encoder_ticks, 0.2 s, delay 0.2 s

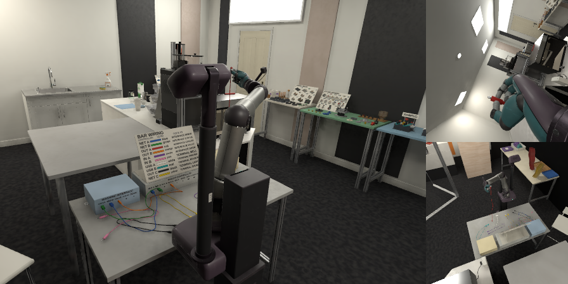R joints 93 12 33 72 99 57 11, 440 -367 777, 76 54 37, 58 -82 0, 1, tips 18 35 106, 19 55 108, 7 45 62, -10 43 56, -22 42 51. Torso joints 705. Base. Camera -661 619 901, 73 -59 -34, -62 -79 4
3104,2190,2420,2867,3177,2697,2176,1,18,35,106,19,55,108,7,45,62,-10,43,56,-22,42,51,705,0,0,2048

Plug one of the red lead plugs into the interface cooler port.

3104,2189,2420,2868,3178,2697,2174,0,18,42,102,21,47,103,7,46,62,-11,43,56,-21,42,51,705,0,0,2048
